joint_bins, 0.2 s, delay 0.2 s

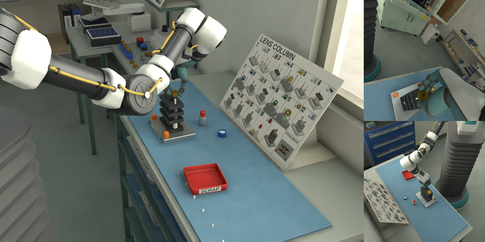R joints 45 27 69 60 -110 -74, 533 -341 1037, 0 0 -100, 18 98 0, 20, tips 14 28 124, 24 62 125, 6 64 125, -10 43 56, -22 42 51. Torso joints 459. Base. Camera -526 -709 1593, 82 27 -51, 31 -95 1

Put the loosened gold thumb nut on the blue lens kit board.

106 139 156 135 148 162 12 128 128 128 128 128 128 128 128 128 128 128 128 128 128 128 128 128 128 128
